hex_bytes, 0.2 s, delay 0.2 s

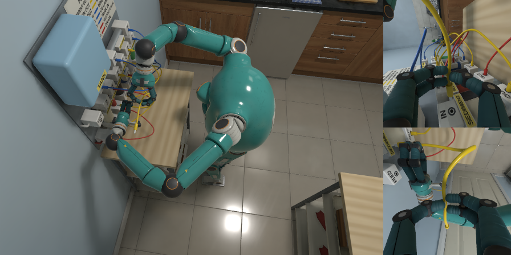R -208 843 578, -16 89 -42, 99 15 -6, 0, tips 0 -12 129, 12 5 131, -12 5 131. L -297 959 654, 8 26 96, -18 95 -24, 1, tips 0 12 130, 12 -6 131, -12 -6 131. Base. Camera 2109, 0 88 48, 100 0 0

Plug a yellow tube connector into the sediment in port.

7F77D781C800800800FFF80080080080080080080080080078A810814800800800FFF800800800800800800800800800800800800
